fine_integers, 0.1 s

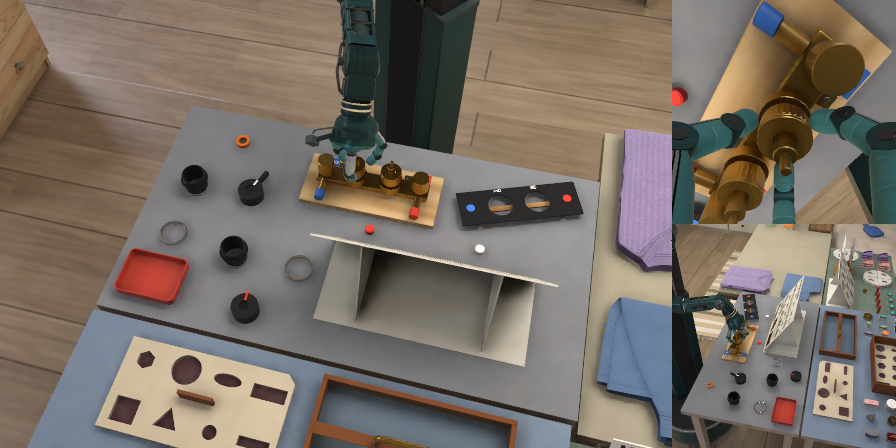R 246 203 79, 0 0 -100, -76 -65 0, 49, tips 0 -33 153, 28 16 152, -28 16 152. Base. Camera 807 928 1321, -30 -43 -85, -79 61 -3
24626,20256,7868,-28563,13074,-21,4878,0,-3263,15268,2818,1627,15226,-2849,1645,15209,0,0,0

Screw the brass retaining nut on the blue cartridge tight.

24657,20220,7849,-28601,12960,8,4895,0,-3287,15274,2900,1701,15265,-2851,1673,15240,-5,-2,-3
